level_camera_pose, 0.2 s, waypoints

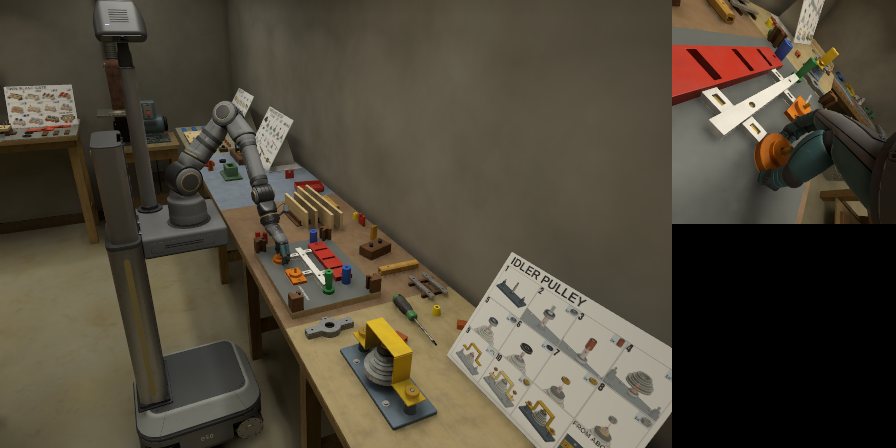R -166 730 1305, 2 100 1, 48 0 -88, 50, tips 14 7 104, 18 69 105, 4 70 105. Base. Camera 765, 1 42 91, 100 -2 0
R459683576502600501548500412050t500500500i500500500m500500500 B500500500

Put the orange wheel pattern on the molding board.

R458683576501600501548500412036t500505500i499497500m500497500
